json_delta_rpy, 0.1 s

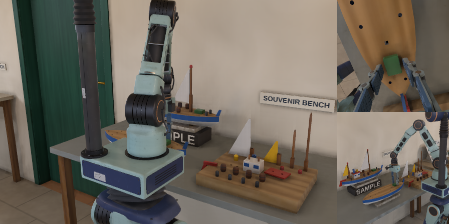R 402 192 84, 0 0 -100, 100 0 0, 50. Base. Camera -812 -680 609, 79 55 -26, 57 -82 -1

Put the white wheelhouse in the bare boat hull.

{"arm": {"position": {"x": -1.5, "y": -11.6, "z": 5.7}}}
